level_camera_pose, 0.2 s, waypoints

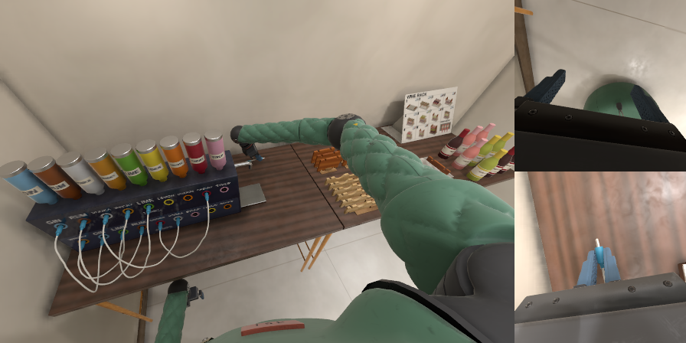R 14 749 818, 48 87 15, 28 1 -96, 13. L -339 1181 214, 0 100 0, 96 0 28, 110. Base. Camera 1609, 0 72 69, 100 0 0
R503687454548587515528501404013 L415795303500600500596500528110 B500500500

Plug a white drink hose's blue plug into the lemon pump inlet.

R510671456548587513526500404000
